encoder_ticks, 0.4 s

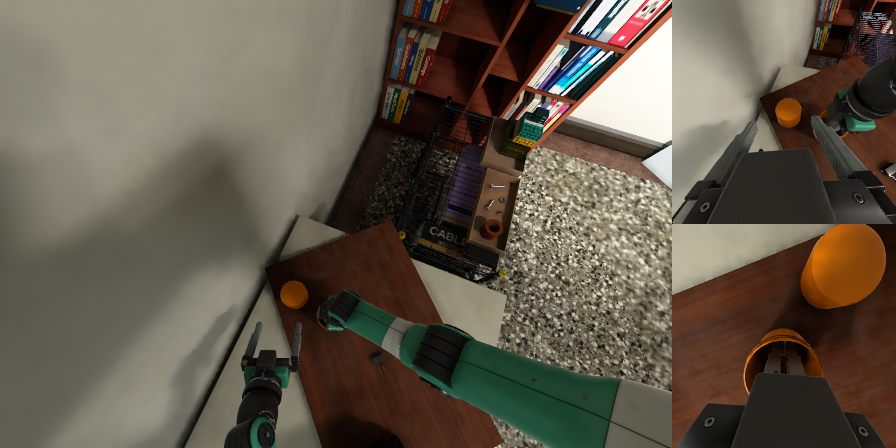R joints -22 19 35 7 -45 -32, 309 -52 765, 12 14 -98, 76 -65 0, 7. L joints -10 -11 100 26 -49 -38, 343 58 934, 57 -44 -69, -61 -79 0, 80. Torso joints 448. Base. Camera 245 -34 1659, 29 -22 -93, -60 -80 0
1798,2265,2450,2129,1532,1683,7,1935,1917,3190,2344,1489,1619,80,448,0,0,2048

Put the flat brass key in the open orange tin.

1794,2294,2380,2125,1565,1686,22,1937,1918,3189,2346,1487,1617,80,448,0,0,2048
